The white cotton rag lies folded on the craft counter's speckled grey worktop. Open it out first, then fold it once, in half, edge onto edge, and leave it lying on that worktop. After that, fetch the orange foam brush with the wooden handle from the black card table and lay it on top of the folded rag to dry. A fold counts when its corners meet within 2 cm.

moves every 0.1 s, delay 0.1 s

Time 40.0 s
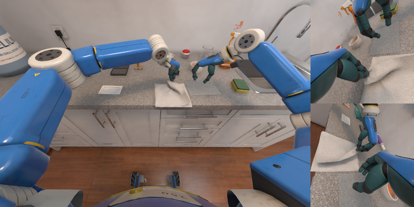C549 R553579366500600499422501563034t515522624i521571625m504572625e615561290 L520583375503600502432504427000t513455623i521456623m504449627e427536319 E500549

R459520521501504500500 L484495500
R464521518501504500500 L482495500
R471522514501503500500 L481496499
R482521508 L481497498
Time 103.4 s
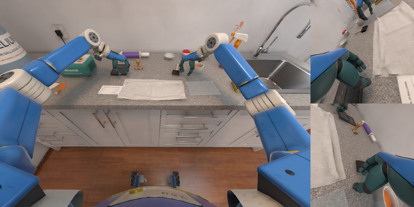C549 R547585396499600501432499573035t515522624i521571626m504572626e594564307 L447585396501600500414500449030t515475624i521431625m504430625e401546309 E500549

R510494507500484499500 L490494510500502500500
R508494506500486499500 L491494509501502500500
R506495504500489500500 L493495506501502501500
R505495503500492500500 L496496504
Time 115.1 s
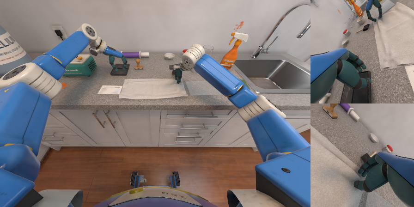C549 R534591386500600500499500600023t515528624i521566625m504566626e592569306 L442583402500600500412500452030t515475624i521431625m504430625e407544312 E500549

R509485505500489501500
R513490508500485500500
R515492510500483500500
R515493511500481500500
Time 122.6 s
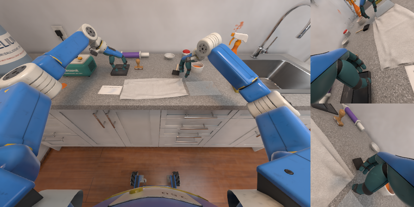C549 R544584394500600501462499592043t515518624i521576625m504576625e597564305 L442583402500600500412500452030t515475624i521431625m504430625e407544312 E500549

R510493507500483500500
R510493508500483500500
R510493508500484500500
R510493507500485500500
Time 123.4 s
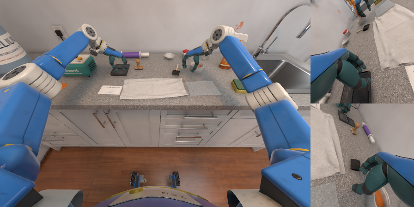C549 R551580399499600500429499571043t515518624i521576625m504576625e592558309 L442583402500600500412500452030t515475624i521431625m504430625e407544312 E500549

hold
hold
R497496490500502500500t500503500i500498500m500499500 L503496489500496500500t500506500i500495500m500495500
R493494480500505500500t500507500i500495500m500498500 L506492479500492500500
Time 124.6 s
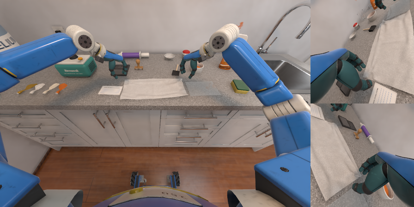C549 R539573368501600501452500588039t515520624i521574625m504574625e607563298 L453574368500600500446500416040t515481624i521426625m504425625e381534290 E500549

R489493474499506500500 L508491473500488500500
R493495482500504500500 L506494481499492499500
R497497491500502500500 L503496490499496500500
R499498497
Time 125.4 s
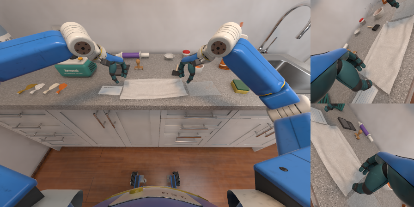C549 R535572360501600500458500591039t515520624i521574625m504574625e607562298 L455571360500600500457500410040t515481624i521426625m504425625e379532287 E500549

E447488
E415480
E384473
E359467
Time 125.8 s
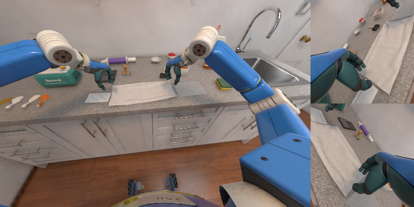C546 R506573364501600500438500579039t515520624i521574625m504574625e590563319 L427572346500600500478500402040t515481624i521426625m504425625e370533258 E487546

E342463
E335462
E338462
E349465
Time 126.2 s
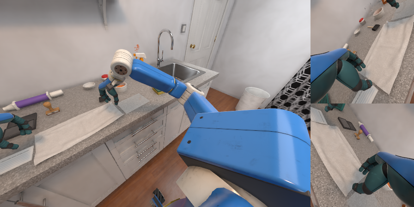C537 R424576339500600501403500526039t515520624i521574625m504574625e518566354 L372576278500600500541500409040t515481624i521426625m504425625e379536172 E450537

E370469
E398476
E432484
hold
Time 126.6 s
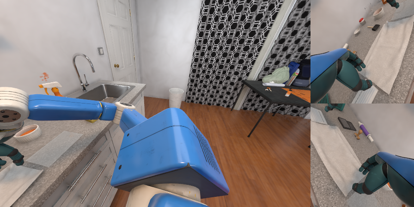C529 R376579280500600501405500469039t515520624i521574625m504574625e447569343 L365579200500600500584500446040t515481624i521426625m504425625e428539115 E417529

hold
hold
hold
hold
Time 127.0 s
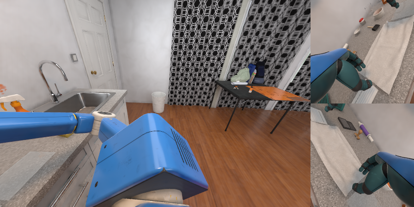C529 R373579273500600501407500464039t515520624i521574625m504574625e440569340 L367579193500600500587500451040t515481624i521426625m504425625e435539111 E414529

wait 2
E506501
E525504
E553509
E586514
E615519
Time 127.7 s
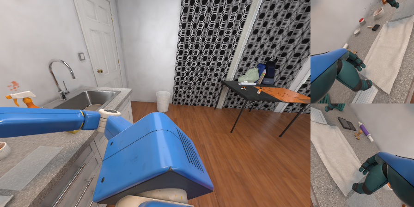C530 R380579288500600501403500476039t515520624i521574625m504574625e455569346 L364578209500600500580500440040t515481624i521426625m504425625e421539120 E421530

E640523
E656526
E664528
E662528
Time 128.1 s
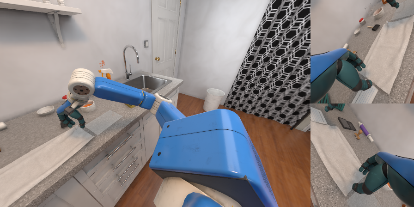C535 R432576344500600501405500532039t515520624i521574625m504574625e527567352 L376576286500600500535500406040t515481624i521426625m504425625e376536180 E454535

E651526
E630522
E602517
E568511
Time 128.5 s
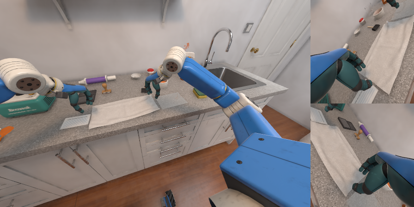C542 R512574363501600500442500582039t515520624i521574625m504574625e594564314 L433574348500600500474500404040t515481624i521426625m504425625e371534263 E490541

hold
hold
hold
hold
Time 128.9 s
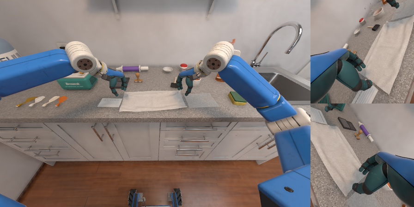C543 R535573359501600500457500590039t515520624i521574625m504574625e607564296 L455573358500600500457500410040t515481624i521426625m504425625e379534285 E500543

hold
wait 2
B500499499
B501496494
B501490488
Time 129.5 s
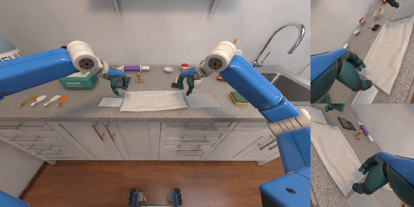C543 R536573358501600500458500591039t515520624i521574625m504574625e608564296 L455573359500600500457500410040t515481624i521426625m504425625e380534285 E500543

L503498499500500500500 B502485482
B502479476
B503474469
B503469463
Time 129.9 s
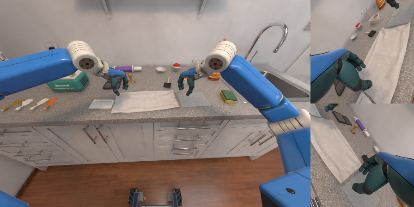C543 R536573358501600500458500591039t515520624i521574625m504574625e609564296 L456573358500600500457500410040t515481624i521426625m504425625e381534286 E500543

B504465456
B504460450
B504455445
B504451441
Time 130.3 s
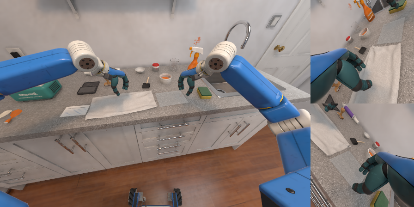C543 R536573358501600500458500591039t515520624i521574625m504574625e605564298 L456573358500600500457500410040t515481624i521426625m504425625e376533282 E500543

B504447435
B504444431
B504440427
B504437423
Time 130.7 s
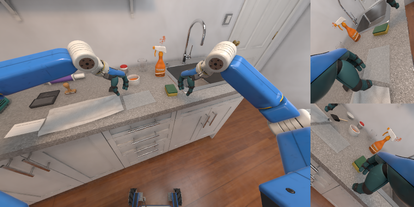C543 R536573358501600500458500591039t515520624i521574625m504574625e604564298 L456573358500600500457500410040t515481624i521426625m504425625e375533281 E500543

B504435420
B505433417
L501498498 B505430415
B504429413
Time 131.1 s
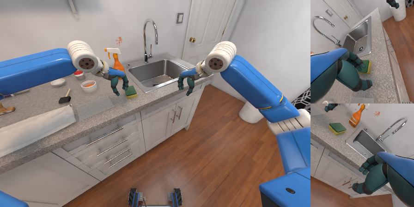C543 R536574358501600500458500591039t515520624i521574625m504574625e602564298 L456574358500600500457500410040t515481624i521426625m504425625e374533281 E500543

B504428412
B504427410
B504427410
B504428411
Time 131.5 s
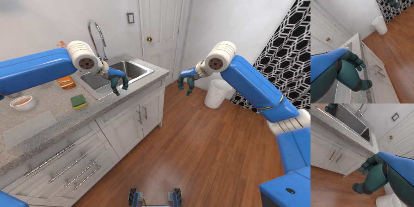C543 R536574358500600500458500591039t515520624i521574625m504574625e608564295 L455574358500600500457500410040t515481624i521426625m504425625e379533285 E500543

B504428412
B504428412
B504430415
B504431416
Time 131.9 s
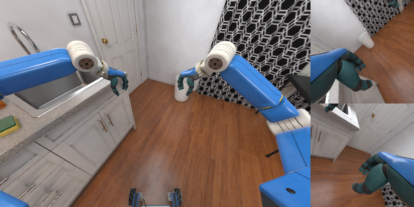C543 R535574358500600500458500591039t515520624i521574625m504574625e607564295 L455574358500600500457500410040t515481624i521426625m504425625e379533285 E500543

B504433418
B504436421
B505438424
B505441428
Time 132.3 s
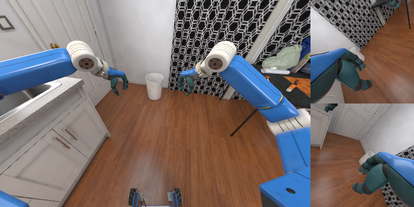C543 R535574358500600500457500591039t515520624i521574625m504574625e602564298 L455573358500600500457500410040t515481624i521426625m504425625e374534281 E500543

B504445432
B503449437
B504453442
B504457448
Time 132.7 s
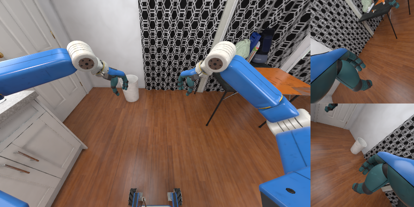C543 R535574358500600500458500591039t515520624i521574625m504574625e607564296 L455573358500600500457500410040t515481624i521426625m504425625e378534285 E500543

B504462453
B503467459
B503472465
B502477471
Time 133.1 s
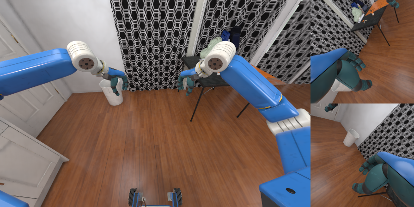C543 R535574358500600500457500591039t515520624i521574625m504574625e606564296 L455573358500600500457500410040t515481624i521426625m504425625e378534285 E500543

B502482478
B502488485
B501492491
B501498496
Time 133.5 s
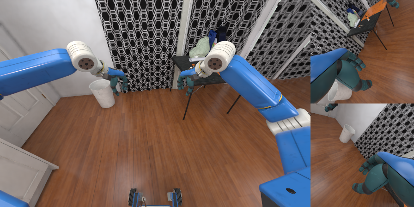C543 R535574358500600500457500591039t515520624i521574625m504574625e606564296 L455573359500600500457500410040t515481624i521426625m504425625e377534285 E500543

B502501498
B505504497
B507506496
B510509494
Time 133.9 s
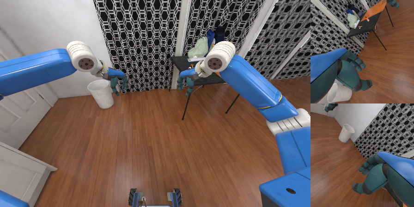C543 R535573359501600500457500591039t515520624i521574625m504574625e607564296 L455573359500600500457500410040t515481624i521426625m504425625e379534285 E500543

B513511492
B516513490
B519515488
B522517486
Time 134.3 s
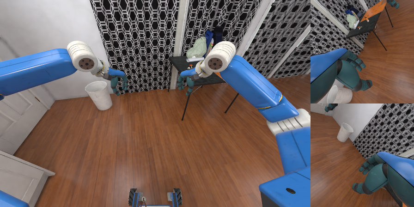C543 R535573359500600500458500591039t515520624i521574625m504574625e607564296 L455573359500600500457500410040t515481624i521426625m504425625e379534286 E500543

B525520484
B527522483
B530523482
B532525480
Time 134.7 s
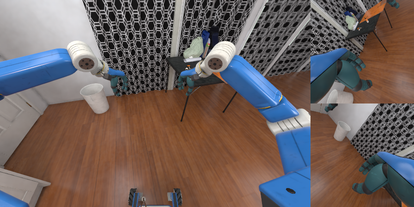C543 R535573359500600500458500591039t515520624i521574625m504574625e607564296 L455573359500600500457500410040t515481624i521426625m504425625e379534285 E500543

B535527478
B537529476
B539530475
B542533473
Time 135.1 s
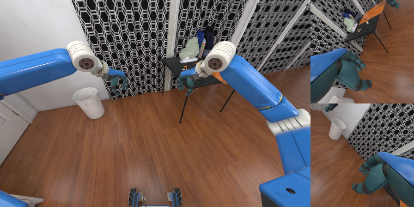C543 R535573359500600500458500591039t515520624i521574625m504574625e607564296 L455573359500600500457500410040t515481624i521426625m504425625e379534286 E500543

B544534472
B547536471
B549537470
B549538469
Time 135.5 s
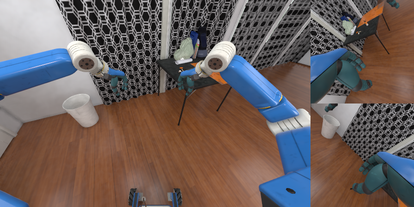C543 R535573359501600500458500591039t515520624i521574625m504574625e607564296 L455573359500600500457500410040t515481624i521426625m504425625e379534285 E500543

B552540467
B554541466
B556542465
B557543464
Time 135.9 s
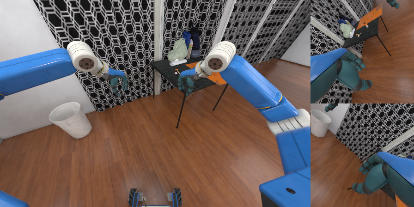C543 R535573359501600501458500591039t515520624i521574625m504574625e607564296 L455573359500600500457500410040t515481624i521426625m504425625e379534286 E500543

B558544464
B559545463
B561546462
B562547461
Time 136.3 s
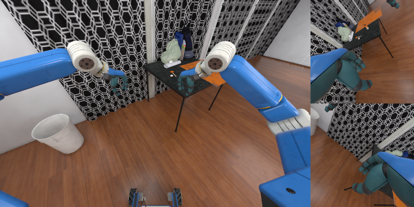C543 R535573359501600501458500591039t515520624i521574625m504574625e607564297 L455573359500600500457500410040t515481624i521426625m504425625e379534286 E500543

B562547461
B562547461
B564548460
B565549460
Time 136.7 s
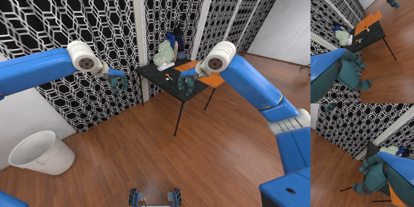C543 R536573359501600501458500591039t515520624i521574625m504574625e609564295 L455573359500600500457500410040t515481624i521426625m504425625e381534281 E500543

B564548460
B564549460
B565549460
B565549460
